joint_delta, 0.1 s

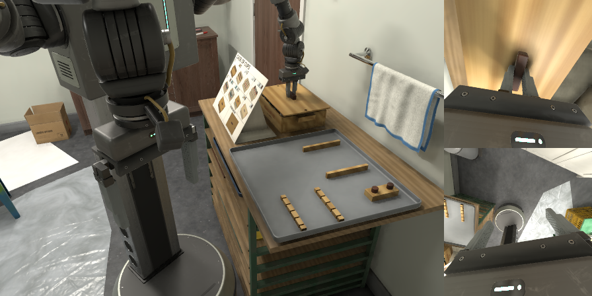R joints 114 34 -109 97 -82 19 151, 544 -275 431, 0 0 -100, 0 -100 0, 110. L joints 33 96 -113 80 -11 15 -127, 86 751 117, 0 0 -100, -52 -85 0, 18. Torso joints 884. Base. Camera 863 -448 718, -62 58 -53, 71 70 -7

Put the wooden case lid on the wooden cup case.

R500501500500500500500500 L498496498497505499503483 B500500500
